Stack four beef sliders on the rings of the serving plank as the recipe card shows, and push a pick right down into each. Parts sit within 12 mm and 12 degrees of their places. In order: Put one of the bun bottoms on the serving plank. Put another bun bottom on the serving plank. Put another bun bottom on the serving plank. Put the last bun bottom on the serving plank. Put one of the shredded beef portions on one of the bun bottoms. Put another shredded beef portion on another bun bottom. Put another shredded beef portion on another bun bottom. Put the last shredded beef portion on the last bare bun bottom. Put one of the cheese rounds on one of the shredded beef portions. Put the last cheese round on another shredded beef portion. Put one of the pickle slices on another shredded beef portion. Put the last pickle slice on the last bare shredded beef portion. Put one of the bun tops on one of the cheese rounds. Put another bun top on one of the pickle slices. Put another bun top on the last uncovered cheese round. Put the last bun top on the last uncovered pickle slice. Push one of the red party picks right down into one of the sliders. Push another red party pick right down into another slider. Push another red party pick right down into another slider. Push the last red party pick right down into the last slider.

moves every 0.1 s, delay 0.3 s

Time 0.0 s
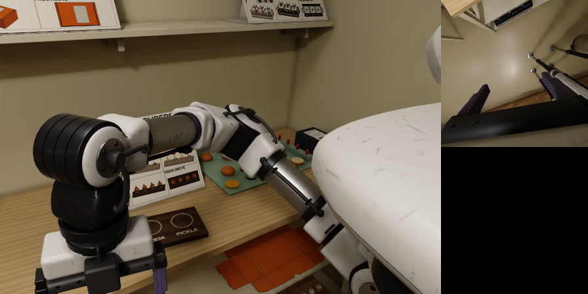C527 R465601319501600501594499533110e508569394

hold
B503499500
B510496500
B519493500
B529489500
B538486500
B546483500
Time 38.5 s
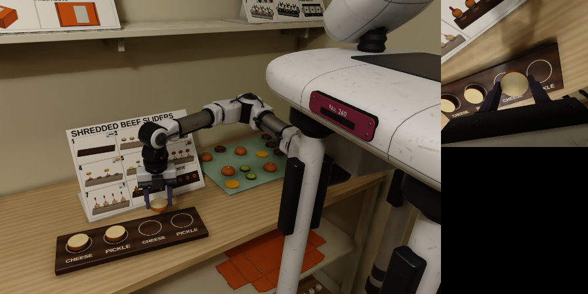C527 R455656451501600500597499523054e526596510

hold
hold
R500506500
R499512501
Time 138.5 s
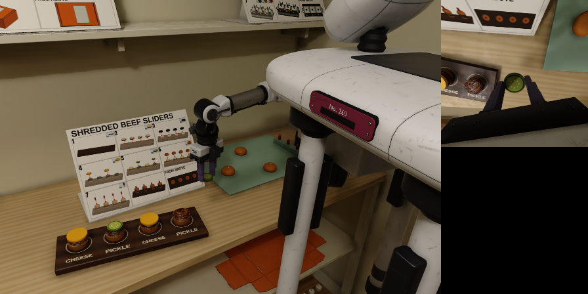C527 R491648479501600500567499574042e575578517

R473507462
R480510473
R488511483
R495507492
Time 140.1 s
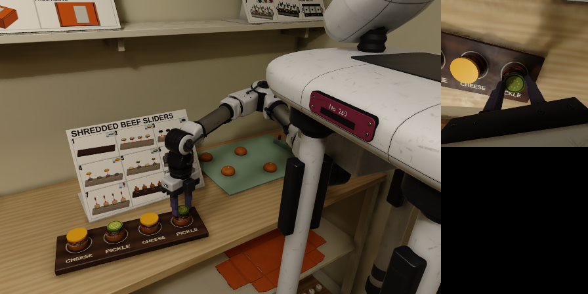C527 R474661454500600500567500574042e539586514

R500500501
hold
hold
hold
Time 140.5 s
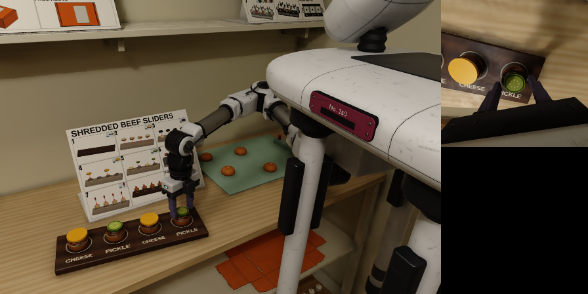C527 R474662454500600500567500574056e539587514

R500492501
R502484503
R507482512
R512484523500500500505
R518488535499502500500
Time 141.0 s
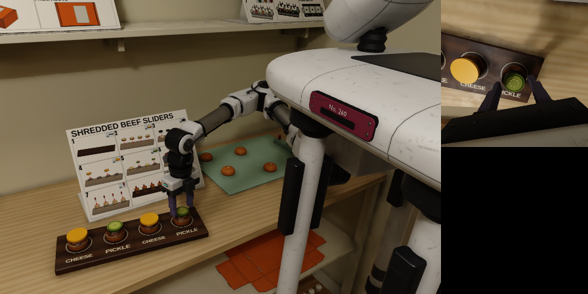C527 R474660454500600500567500574056e539586514

R523492544500504500500
R526495548500505500500
R526498549500505499503
R526500550500506499500
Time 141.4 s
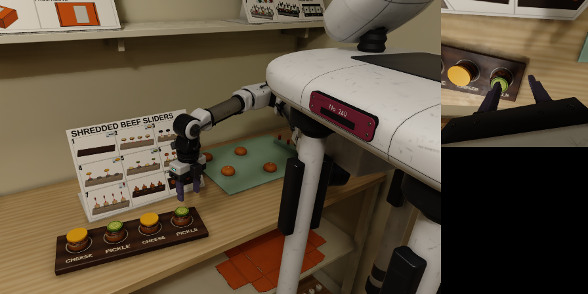C527 R480653466500600499569500572057e551583516

R526500550501506500503
R526500550501506500500
R526500550500506500503
R526501550500506500500
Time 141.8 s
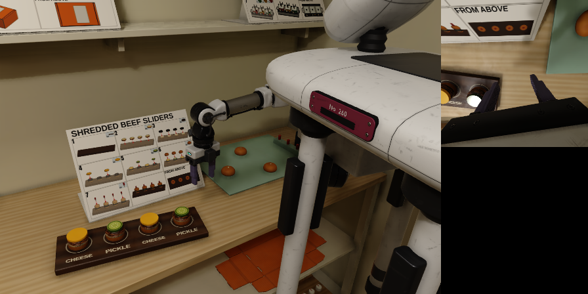C527 R491652488500600499575500566067e573584519

R527502549501506499500
R526504547501506499500
R523507545500505500500
R520512538500504500500
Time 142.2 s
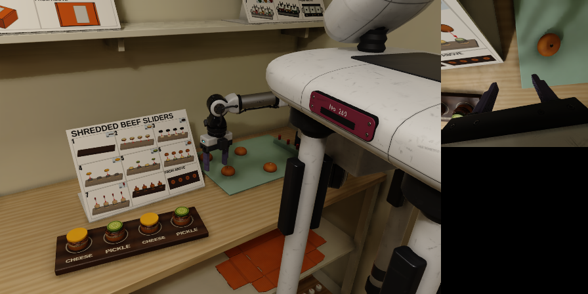C527 R501653510500600499580501560070e590587517

R516516530501503500505
R510517519501502500500
R505517510
R502511504
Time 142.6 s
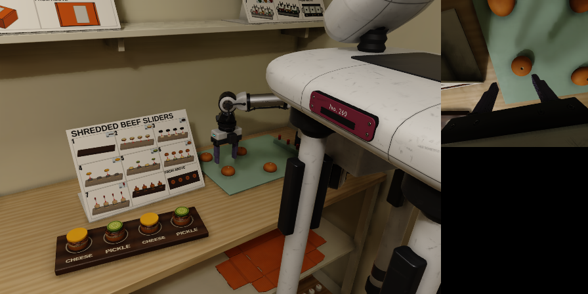C527 R511657528500600499584500554070e599590515

R500503501500500500504
R500500500500500500497
hold
hold
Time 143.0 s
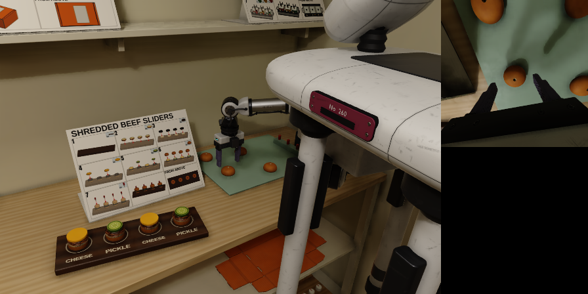C527 R513662533500600499585500553075e601593515

hold
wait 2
R500507499
R501514498
R501516498
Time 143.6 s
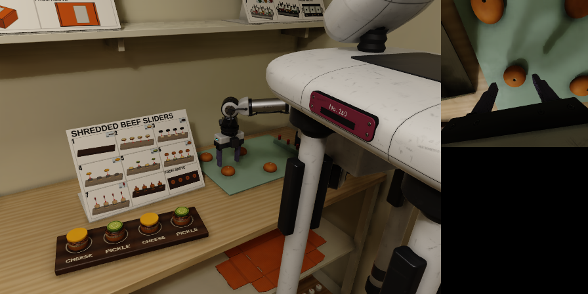C527 R513662533500600500585500553072e601593515

R501515499
R500513499
R500510500
R500506500
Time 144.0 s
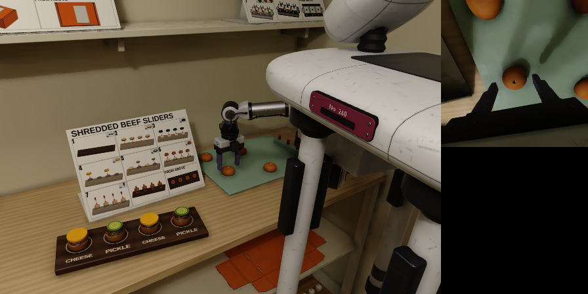C527 R513667532500600499585500553072e601596515

R500503500
R500502500
hold
hold
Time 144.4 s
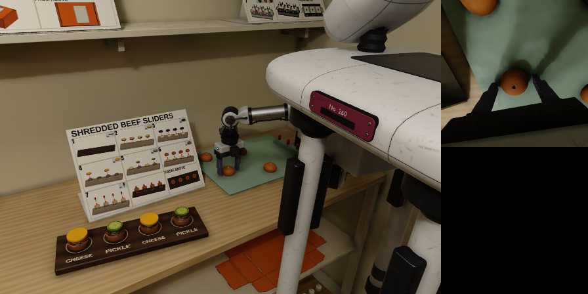C527 R513672532500600500585500553072e601598515

R500499500500500500478
hold
R500500500
hold
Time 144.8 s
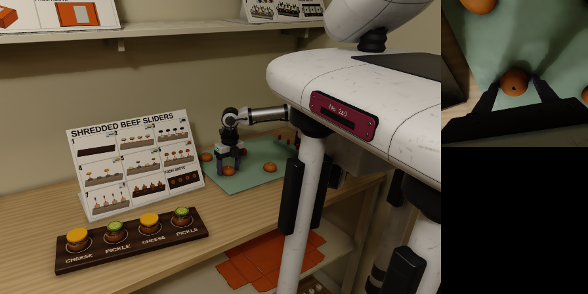C527 R513672532500600499585500553072e601598515

hold
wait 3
R500494500
R499486500
R498476498
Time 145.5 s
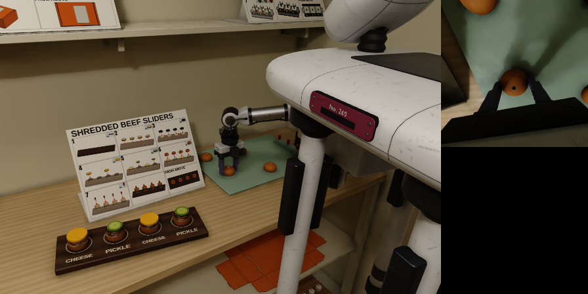C527 R513672532500600500585500553055e601598515

R496469496
R492468493
R488470490
R484474486
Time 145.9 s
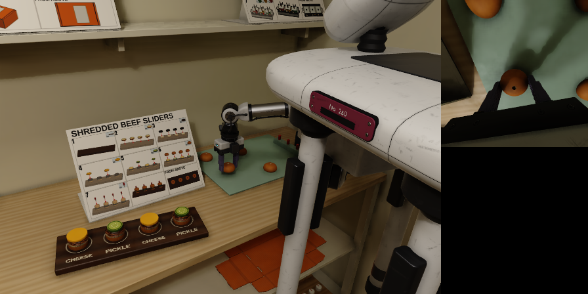C527 R513666532500600500585500553055e601595515

R481479482
R477483479
R474487477
R471491473
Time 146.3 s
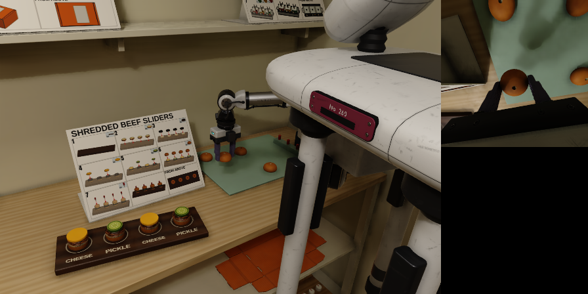C527 R508653527500600500585500553055e597588515

R468494471
R464497468
R461500465
R460500463
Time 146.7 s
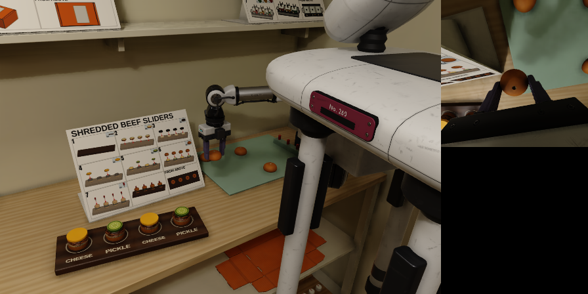C527 R497647517500600500585500553055e587584517

R459500463
R459500463
R459500463
R459500463
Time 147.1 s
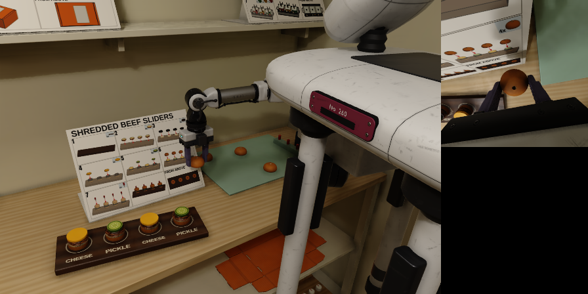C527 R481646501501600500585500553055e569583518

R459500462
R460500462
R460500463
R459500463
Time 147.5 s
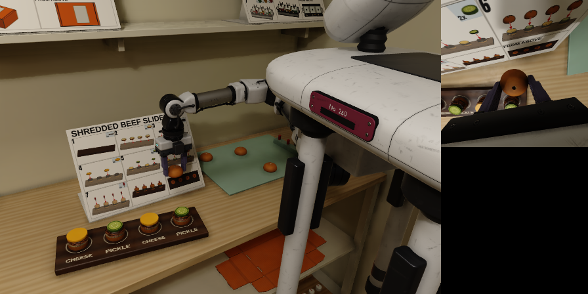C527 R463646484501600500585499553055e548582515

R459500463
R460500463
R460500463
R460500463
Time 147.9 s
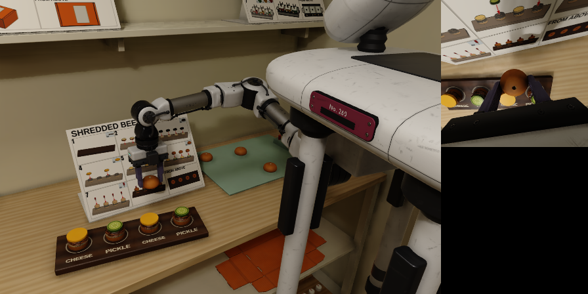C527 R446646467501600500585499553055e527583507

R459500463
R459501464
R460502464499500500500
R462505465
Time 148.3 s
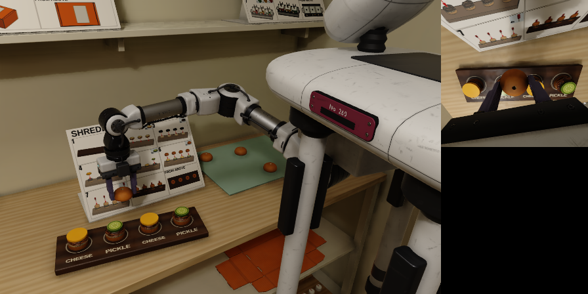C527 R429646451501600500585499553055e508585493

R465507468500500501500
R474510477
R484511486
R492508495
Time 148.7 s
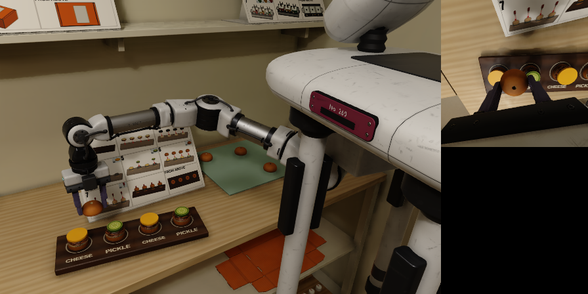C527 R412647434501600499585499552055e492589474

hold
hold
hold
R500505501
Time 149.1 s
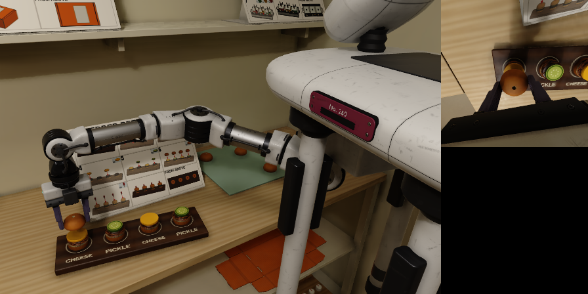C527 R404651426500600500585500553055e486593463

R500511501
R500514501
R501513501
R501511500
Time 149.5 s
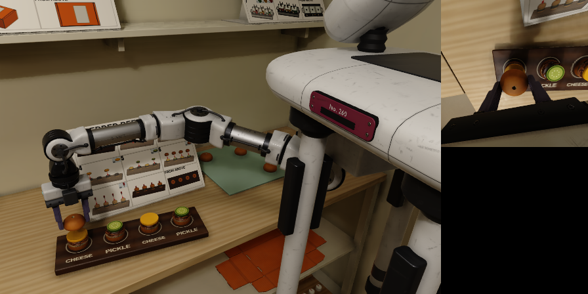C527 R404652427500600500585500553055e486593464

R500508500
R499505500
R500503500500500500514
R500502500
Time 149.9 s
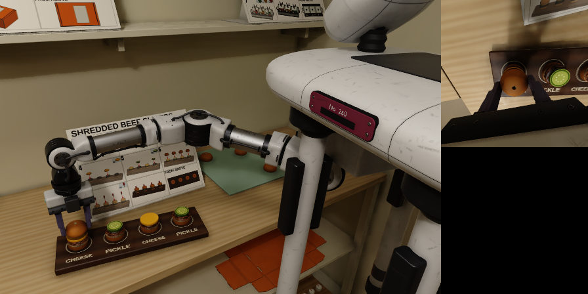C527 R404658427500600500585500552055e486596464

R500501500
hold
hold
hold
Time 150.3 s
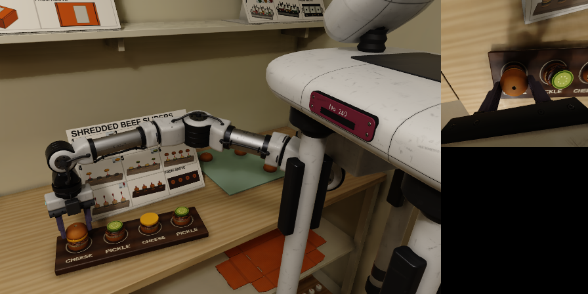C527 R404659427500600500585500552055e486597464

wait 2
R501492500
R502483501
R508478504
R515478508
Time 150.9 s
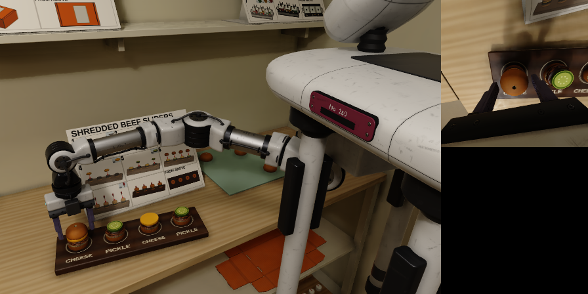C527 R404660427500600500585500552069e486597464

R524482513
R532486516
R539490520e528483537
R544493523
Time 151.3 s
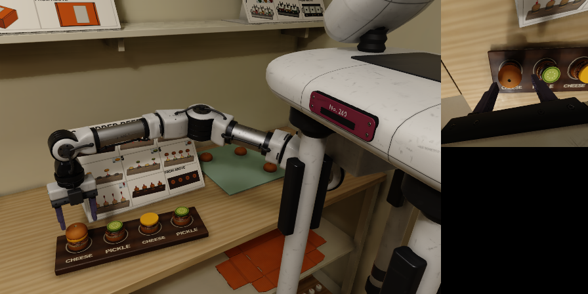C527 R407651429500600500585500553069e489592469

R548496525
R549499525
R549500525
R549500525500500499504
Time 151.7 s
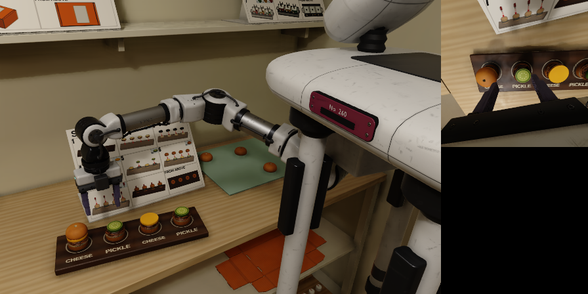C527 R423646438500600500585500552069e500585485

R549500526
R549500527
R547500527
R546500528
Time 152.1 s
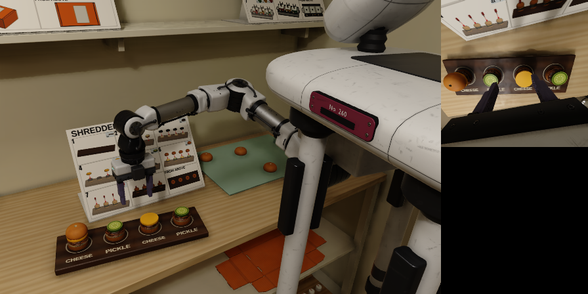C527 R444646449500600500585500552069e518581501

R544500529
R542501530
R540501531
R537500531500500500503
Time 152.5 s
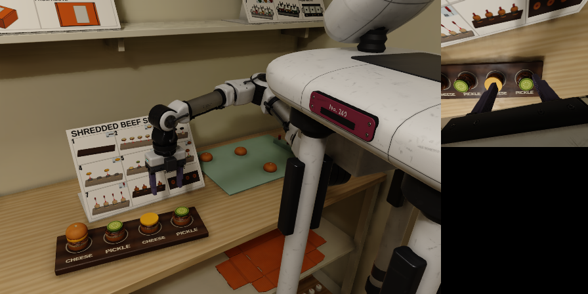C527 R465646462500600500585500552073e540579512

R533500531
R531500532
R528501532
R526500533500500499503e535501496
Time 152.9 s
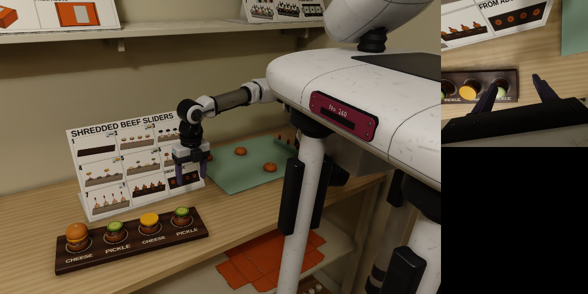C527 R482646476500600500585501553073e562580517

R523500533501500499495
R520500533501500500496
R516500534
R513500535
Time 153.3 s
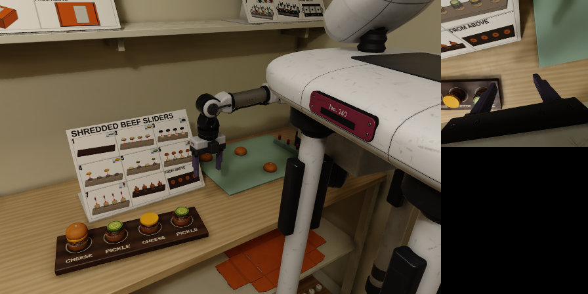C527 R494646490500600499585501553076e580582517

R510500535
R508501535
R505501534
R501500534
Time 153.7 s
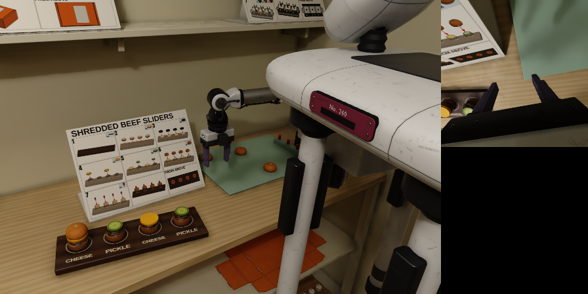C527 R501646505500600500585501553072e591584516

R498499536
R495500538
R491501542
R487502545
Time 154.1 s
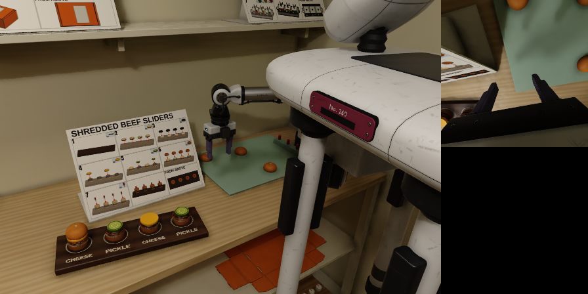C527 R503646520500600499585501553072e593586516

R486505546
R487508544501500500504
R489512538
R490516532
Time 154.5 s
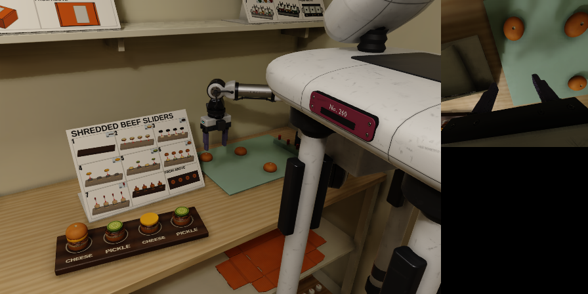C527 R499646538500600499585501553072e587589518

R492521525
R494524519501500500504
R496524511500500500497
R498520506
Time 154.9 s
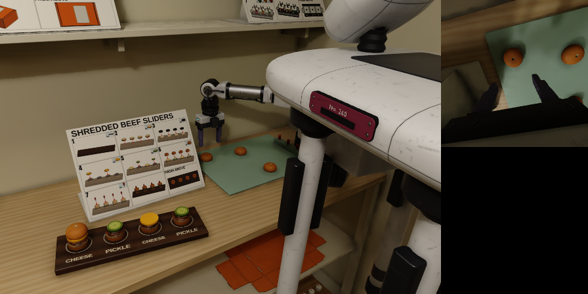C527 R493652555500600499585500553072e576593520

R499512502
R500504500501500500507
hold
hold
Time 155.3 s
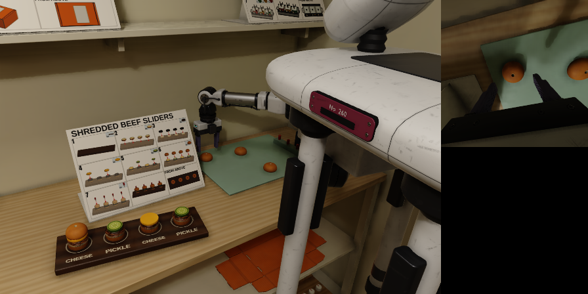C527 R491662561500600499585500553076e572599521

hold
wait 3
R498506501
R497513502
R497517502
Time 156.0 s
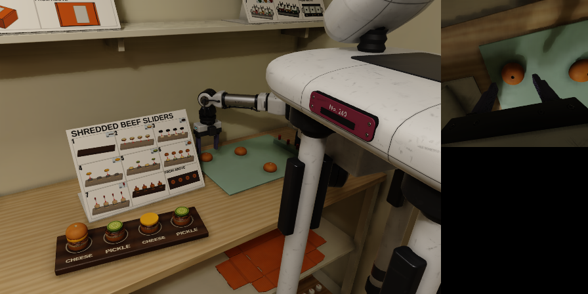C527 R491663561500600500585500553073e572599521

R498516502
R499513501
R500510500
R500506500
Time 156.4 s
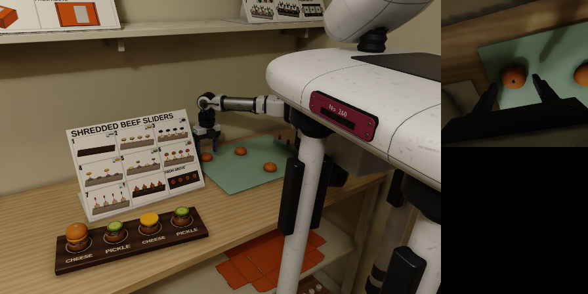C527 R490667561500600500585500553073e571602521

R500503500
hold
hold
R500500500500500500478
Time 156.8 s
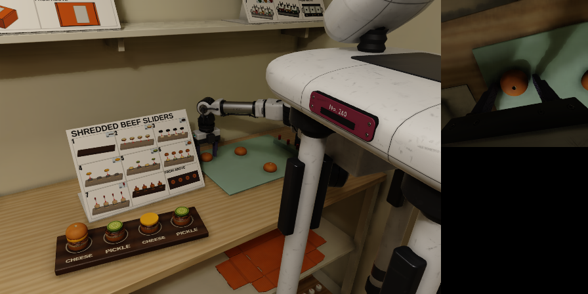C527 R490672562500600500585500553073e570604521

hold
R500501500
hold
hold
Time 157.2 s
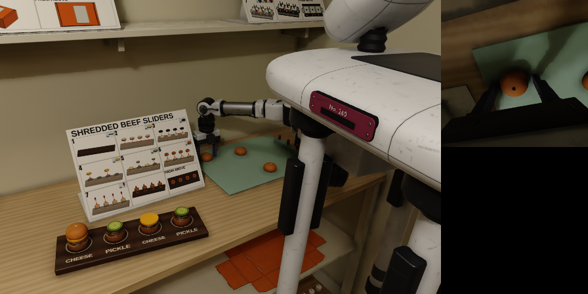C527 R490672562500600500585500553070e570604521

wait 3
R500493500
R501485499
R501475497
R502469494
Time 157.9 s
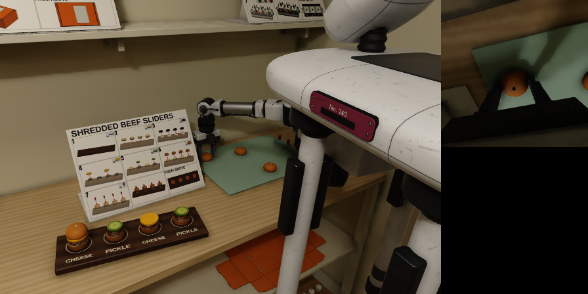C527 R490672562500600500585500553054e570604521

R503467490
R505469485
R507474480
R508478476
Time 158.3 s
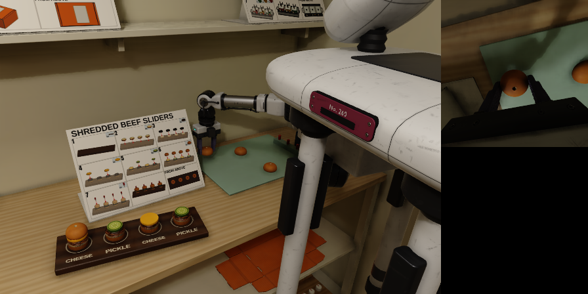C527 R491662560500600500585500553054e572599521

R509483470
R511486466
R513491462
R513495459
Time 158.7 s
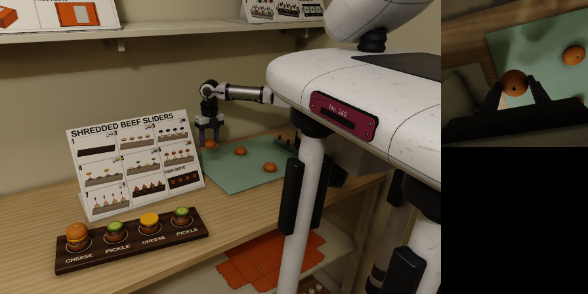C527 R494650552500600500585500553054e578592520

R512497461
R509499463
R503500464
R499501465
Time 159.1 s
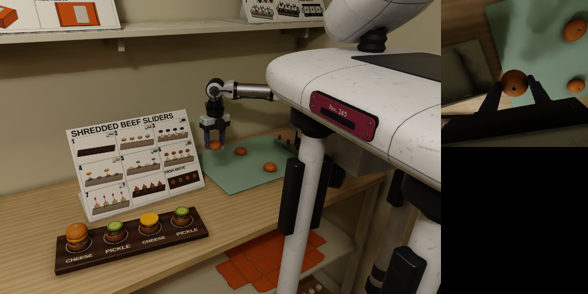C527 R500646536500600500585500553054e588588517

R495500465
R491500465
R487500464
R483500463
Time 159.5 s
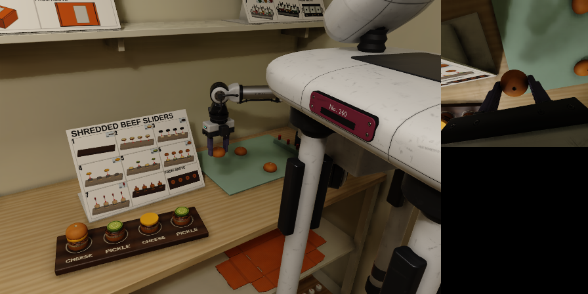C527 R502646520500600500585500553054e592586516

R479500462
R475500462
R471500462
R468500462
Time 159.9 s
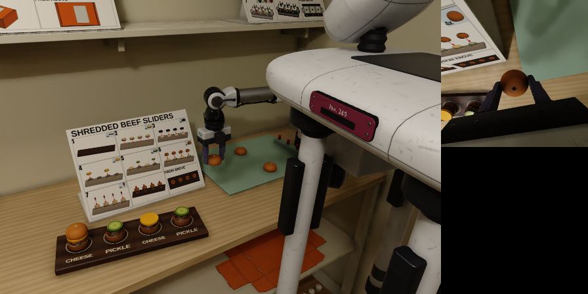C527 R497646504501600500585499553054e586584517

R465500461
R462500461
R460500462
R459500463
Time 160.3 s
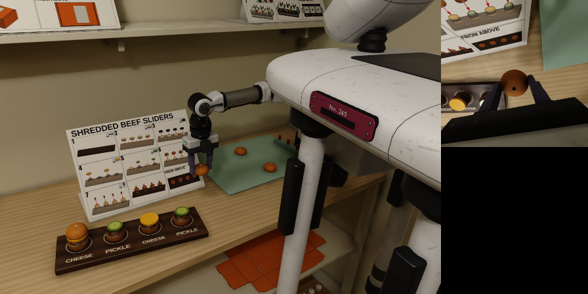C527 R485646487501600500585499553054e570582518

R458500464499500501500
R457499465
R456500466
R456500466
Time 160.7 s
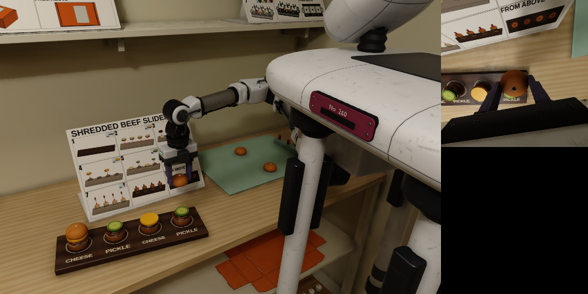C527 R469646470501600500585499553054e546580514

R456501466
R456502467
R457504468
R460507471
